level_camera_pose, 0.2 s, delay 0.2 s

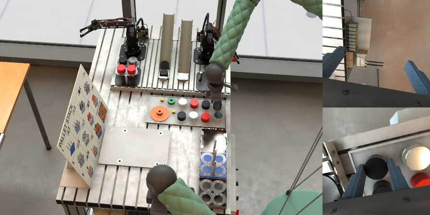R 256 1603 1312, 14 99 -1, -10 0 -99, 39. L -2 1324 636, 0 100 0, -20 0 -98, 110. Base. Camera 1601, 0 78 63, 100 0 0
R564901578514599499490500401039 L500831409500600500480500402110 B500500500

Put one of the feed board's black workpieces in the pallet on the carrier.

R564899578514599499490500401029
